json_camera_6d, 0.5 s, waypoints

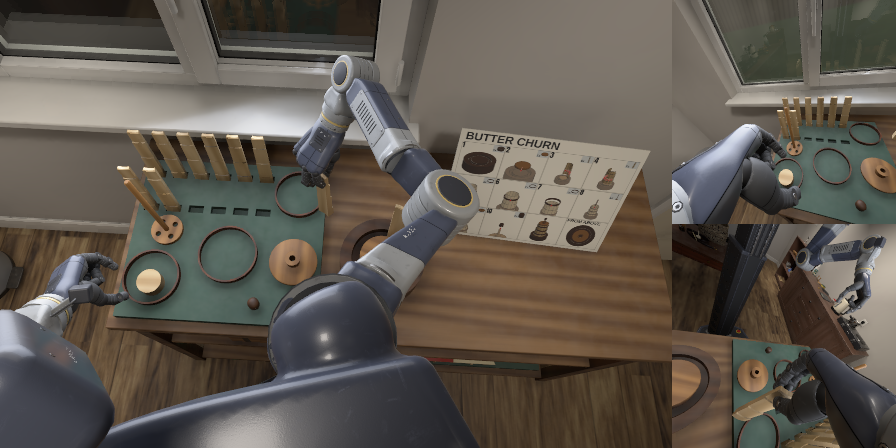R -30 -97 1018, -1 38 92, -65 70 -29, 5, tips 15 36 125, 24 55 126, 6 57 125, -10 43 56, -22 42 51. L -391 101 856, 37 17 91, 46 82 -34, 29, tips 15 -16 124, 15 -77 126, 6 -43 74, -10 -40 66, -21 -39 59. Base. Camera 1195, 0 -39 -92
{"right": {"position": [-0.030, -0.097, 1.018], "rotation": [0.757, 0.606, -0.244, -0.653, 0.698, -0.295], "gripper": 0.005, "thumb": [0.015, 0.036, 0.125], "index": [0.024, 0.055, 0.126], "middle": [0.006, 0.057, 0.125], "ring": [-0.010, 0.043, 0.056], "little": [-0.022, 0.042, 0.051]}, "left": {"position": [-0.391, 0.101, 0.856], "rotation": [0.807, -0.545, -0.227, 0.457, 0.820, -0.344], "gripper": 0.029, "thumb": [0.015, -0.016, 0.124], "index": [0.015, -0.077, 0.126], "middle": [0.006, -0.043, 0.074], "ring": [-0.010, -0.040, 0.066], "little": [-0.021, -0.039, 0.059]}, "base": [0.000, 0.000, 0.000]}

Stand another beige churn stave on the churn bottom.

{"right": {"position": [0.061, -0.081, 1.014], "rotation": [0.998, 0.053, -0.018, -0.055, 0.922, -0.384], "gripper": 0.000, "thumb": [0.018, 0.060, 0.115], "index": [0.021, 0.043, 0.121], "middle": [0.005, 0.046, 0.120], "ring": [-0.010, 0.042, 0.056], "little": [-0.022, 0.042, 0.051]}, "left": {"position": [-0.391, 0.101, 0.855], "rotation": [0.807, -0.545, -0.226, 0.457, 0.820, -0.344], "gripper": 0.029, "thumb": [0.015, -0.016, 0.124], "index": [0.015, -0.077, 0.126], "middle": [0.006, -0.043, 0.075], "ring": [-0.010, -0.040, 0.066], "little": [-0.021, -0.039, 0.060]}, "base": [0.000, 0.000, 0.000]}
